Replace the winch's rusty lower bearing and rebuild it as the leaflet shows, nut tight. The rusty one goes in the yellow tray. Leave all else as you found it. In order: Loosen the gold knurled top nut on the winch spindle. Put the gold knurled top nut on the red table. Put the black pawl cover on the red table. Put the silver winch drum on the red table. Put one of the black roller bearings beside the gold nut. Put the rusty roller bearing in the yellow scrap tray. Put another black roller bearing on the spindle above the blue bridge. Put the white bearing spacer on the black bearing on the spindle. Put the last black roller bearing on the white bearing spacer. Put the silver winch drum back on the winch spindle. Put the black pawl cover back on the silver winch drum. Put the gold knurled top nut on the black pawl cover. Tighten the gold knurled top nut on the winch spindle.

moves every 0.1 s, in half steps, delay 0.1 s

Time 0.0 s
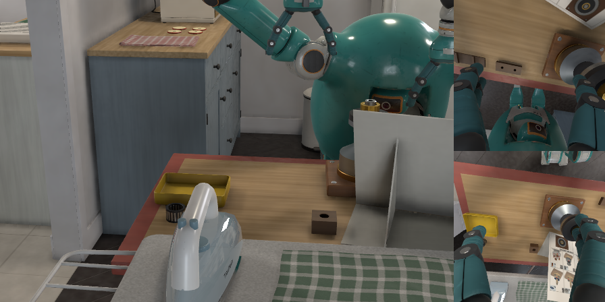C520 R544571617500600500600500504126t500425646i512574647m488574647e493541664 L622595591500600500400500496126t500575645i512426647m488426647e688569601

hold
R503500500 L506500499500494500500e508492503
R508502496500498500500 L511498498500488500500e517482507
R513504492500496500500 L520498497500478500500e531466515
R520508489500496500500 L530498496500468500500e539458521
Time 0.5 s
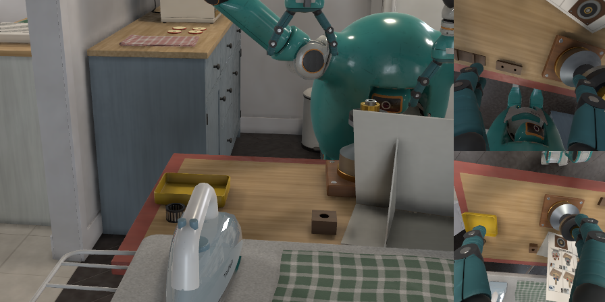C520 R545571616500600500600500505126t500425646i512574647m488574647e494540664 L623595591500600500401500490126t500575645i512426647m488426647e690567602

R523506489500496500500 L535494495500464500500e541454525
R523506489500494500500 L535494495500462500500e539452528
R521506488 L533494494500462500500e540454531
R521506488500496500500 L533494494500462500500e535460530
